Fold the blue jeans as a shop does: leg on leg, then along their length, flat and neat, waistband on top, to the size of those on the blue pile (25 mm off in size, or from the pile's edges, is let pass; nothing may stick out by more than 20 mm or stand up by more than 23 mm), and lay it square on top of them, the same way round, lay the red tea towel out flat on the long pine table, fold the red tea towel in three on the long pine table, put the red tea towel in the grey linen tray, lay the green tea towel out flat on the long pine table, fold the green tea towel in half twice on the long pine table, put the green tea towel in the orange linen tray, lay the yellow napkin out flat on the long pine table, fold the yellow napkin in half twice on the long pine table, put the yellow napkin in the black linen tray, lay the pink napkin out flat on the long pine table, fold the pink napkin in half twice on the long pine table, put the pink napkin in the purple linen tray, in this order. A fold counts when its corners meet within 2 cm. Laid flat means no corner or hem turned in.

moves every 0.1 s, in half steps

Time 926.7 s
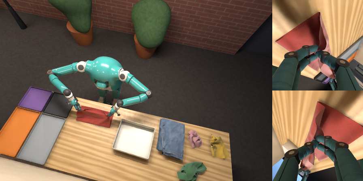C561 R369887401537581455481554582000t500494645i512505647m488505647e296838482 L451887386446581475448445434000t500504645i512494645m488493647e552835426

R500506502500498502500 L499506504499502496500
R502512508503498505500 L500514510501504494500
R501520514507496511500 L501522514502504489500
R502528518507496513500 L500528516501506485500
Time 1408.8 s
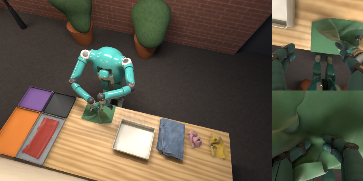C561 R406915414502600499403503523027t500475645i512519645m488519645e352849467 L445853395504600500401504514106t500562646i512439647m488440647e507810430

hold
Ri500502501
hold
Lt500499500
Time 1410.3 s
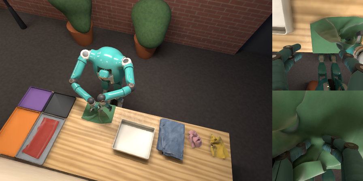C561 R406915414502600499403502523026t500476645i512519646m488519645e352849467 L445855393503600500404503529089t500560646i512453647m488455647e507811430

L503508487500520502500t500484500i500505500
L503508489502522501500t500483500
L503510489502522500500t500490500i500505500m500506500
L503510489502522500500t500501500i500501500m500501500
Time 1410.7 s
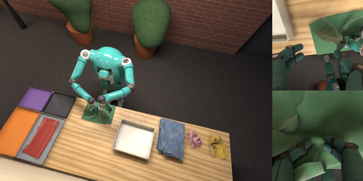C561 R406915414501600499403502523026t500476645i512519646m488519645e353849466 L446857391504600500411504545071t500548646i512459647m488460647e506812430

L503512489502522500500t500493499i500507499m500507499
L503512489502522500500t500499499i500499500m500498500
Rt500501500 L503512489502520500500t500494499m500498500
Ri500502501 L506510490500520498500t500495500
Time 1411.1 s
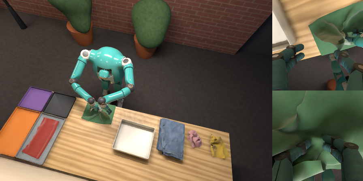C561 R406915414501600499403502523026t500476645i512519646m488519645e353849466 L447860389505600501419504558070t500547645i512460647m488460646e505813429

L506512492500522498500t500493500
Rt500502500 L504512493501522498500t500494500
Rm500502501 L504512491501522498500t500495500
L504512493501522498500t500495500
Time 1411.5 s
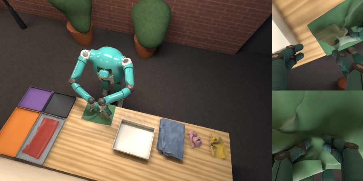C561 R406915414501600499403501523026t500476645i512519645m488519645e353849466 L448863387507600500430505571066t500542646i512459647m488460646e505814429

Rt500503500 L505514495501522498500
L505514495501522498500
L504514493501522498500t500498499
Rt500502500 L505516495503522497500
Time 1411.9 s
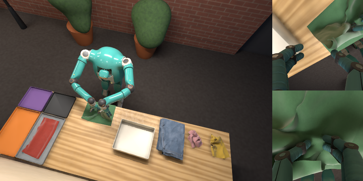C561 R406915414501600499403501523026t500476645i512519646m488519645e353849466 L450866386509600500443506582064t500540646i512459647m488459646e505815429

L503516497503522495500t500499499
L505516497503522495500t500500499
L505514497503520495500
L507516494503520495500t500501500
